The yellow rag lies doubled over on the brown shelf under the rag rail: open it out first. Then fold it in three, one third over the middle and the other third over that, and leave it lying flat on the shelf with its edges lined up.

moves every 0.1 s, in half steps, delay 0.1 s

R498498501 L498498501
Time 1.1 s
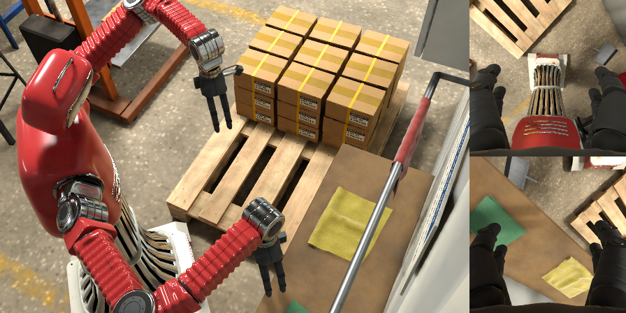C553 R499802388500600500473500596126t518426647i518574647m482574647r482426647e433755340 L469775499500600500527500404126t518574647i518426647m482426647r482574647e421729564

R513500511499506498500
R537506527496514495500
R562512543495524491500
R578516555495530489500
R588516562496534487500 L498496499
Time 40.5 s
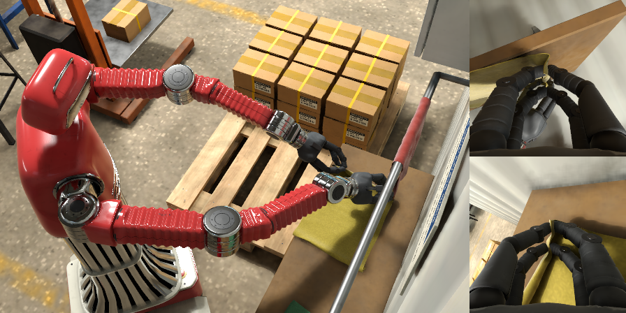C553 R590828455578556529495552414000t518500645i518512648m482508648r482494647e472780401 L559825475577559474554463576000t518504648i518493646m482495647r482504647e441777526

hold
hold
hold
hold
hold
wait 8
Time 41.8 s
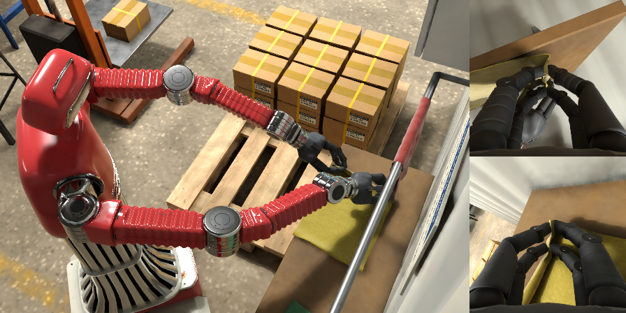C553 R590828455578556529495551414000t518500645i518512648m482508648r482494647e472780401 L559825475577559474554463576000t518504648i518493646m482495647r482504647e441777526

hold
hold
hold
hold
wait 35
R490486493496502501500 L490480493497498503500
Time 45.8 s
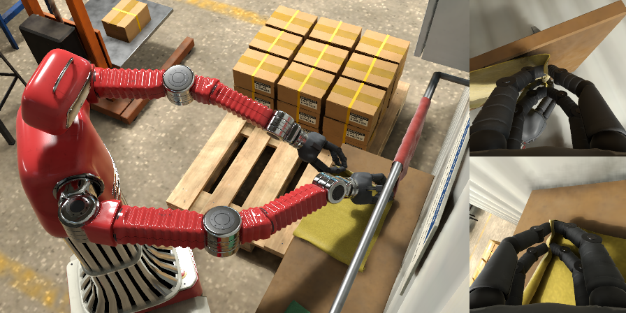C553 R590828455578556529495551414000t518500645i518512648m482508648r482494647e472780401 L559825475577559474554463576000t518504648i518493646m482495647r482504647e441777526

R479470485492506502500 L479462485491496507500
R469452478490510503500 L471444479490496509500
R462444475488510503500 L466434474491498511500
R458438468487512506500e490446457 L461426465491500511500e496444514
R454432461486512508500 L455422459487500512500
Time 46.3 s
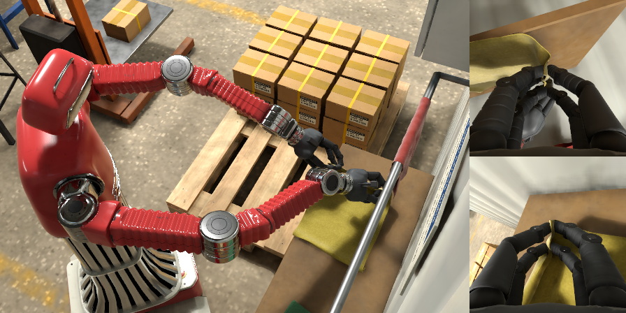C553 R584819450578559519488544411000t518500645i518512648m482508648r482494647e471770391 L553813470573562472554473580000t518504648i518493647m482495647r482504647e441766531

R450424454488512508500 L452420453484498511500
R448424448488512510500 L451422450484498511500
R449424446491512511500 L450424448484500511500
R452426447493510512500 L452428449482500511500
R452424447492510515500 L452426449480500510500
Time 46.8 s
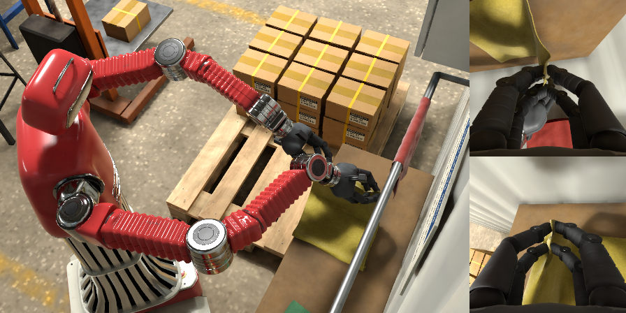C553 R572801436575566504475534409000t518500645i518512648m482508648r482494647e465757378 L541794457567564463555490583000t519504648i518493646m482495647r482504647e439754532

R451424445492510515500 L451426445480500510500
R454424446492510515500e476458475 L452428447479500508500
R456424446494510514500e478456481 L452430447479498508500
R456420446494510516500 L452426447477498508500
R455424444493508519500 L451426445476498509500
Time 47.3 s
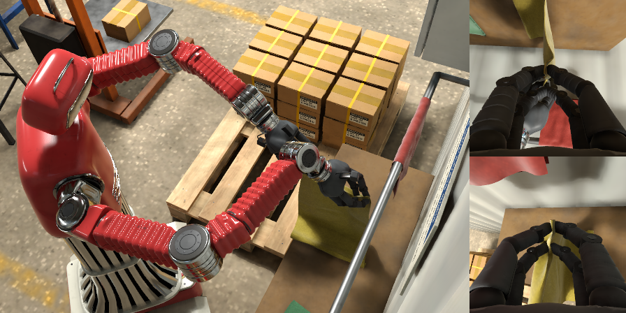C553 R560782422566575493463524410000t518500645i518512648m482508648r482494647e459747371 L529775442563562452554510584000t519504648i518493646m482495647r482504647e437745531

R455428442493508519500 L453432445473496508500
R454430438492508517500 L450438439471496508500
R450440433494508514500 L449446435470496511500
R448448427496508514500 L447454430468496511500
R447458423495506512500 L446462428468496511500i500542469
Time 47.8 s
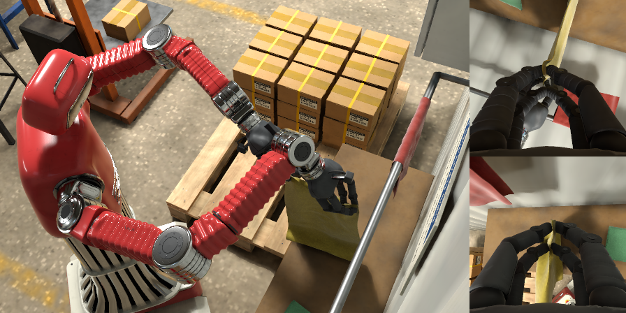C553 R547765405554583484454512412000t518500645i518512648m482508648r482494647e453740365 L516759426560553440549536580000t518504648i518492647m482495647r482504647e435740528

R449466423494506510500 L446470428468496511500e495488481
R452472426494506508500 L451476431468498511500e494488479
R453474430494506508500 L455478436470498511500e496492478
R460478440496504507500 L462484446474498511500e501506481
R469480455497502505500 L467486455478498510500e512534484
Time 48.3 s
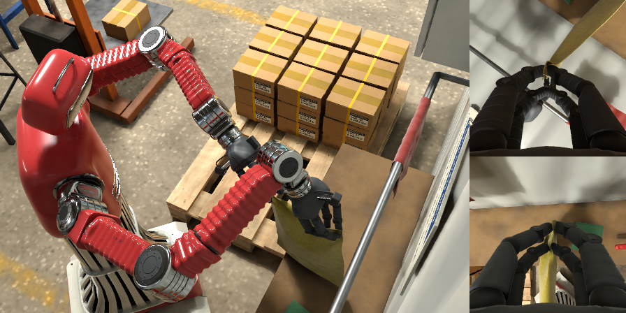C553 R536758387547586478450505414000t518500645i518512648m482508648r482494647e446740357 L505753409558541429542559569000t518504648i518493647m482495647r482504647e434738523

R476486465497502505500 L473492464484500509500e524572483
R483490476497502503500 L483492476489500505500e526584480
R490492486 L493492490492498502500e515556487
Le505522496
L498496501
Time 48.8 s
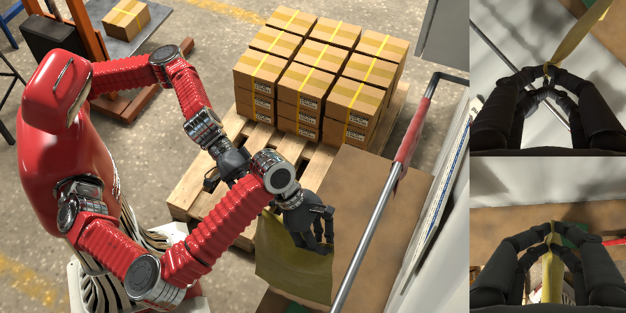C553 R531755378544587476448502414000t518500645i518512648m482508648r482494647e442740353 L499750401556535425537571560000t518504648i518493646m482495647r482504647e438751519

hold
hold
hold
R498498501
hold
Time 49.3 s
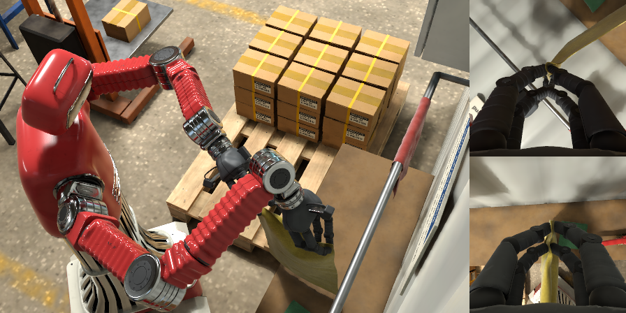C553 R530755378544587475448502414000t518500645i518512648m482508648r482494647e442740353 L499750401556534425537571560000t518504648i518493646m482495647r482504647e438752519

R498498501
hold
hold
hold
hold
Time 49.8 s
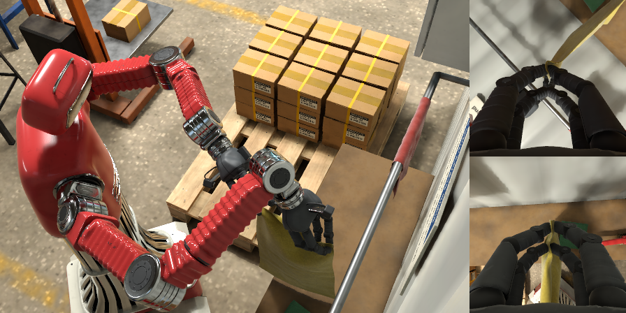C553 R530755378544587475448502414000t518500645i518512648m482508648r482494647e443740353 L499750401556534425537571560000t518504648i518493646m482495647r482504647e438752519

hold
hold
hold
hold
hold
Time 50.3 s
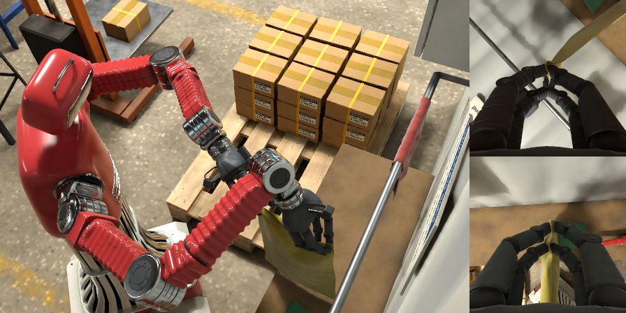C553 R530755378544587475448502414000t518500645i518512648m482508648r482494647e443740353 L499750401556534425537571560000t518504648i518493646m482495647r482504647e438752519

hold
hold
hold
hold
hold
